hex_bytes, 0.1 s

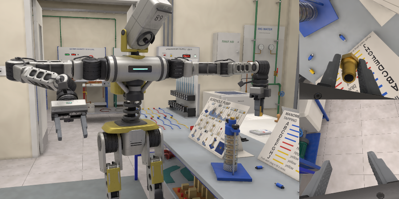R -237 219 801, 29 69 -66, -91 0 -40, 65. L 503 220 1200, 2 100 -2, 69 0 72, 31. Base. Camera 476, 0 13 99, 100 -1 0

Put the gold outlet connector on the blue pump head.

8008008008008008006858366D67D87E87F6743D8E800800800
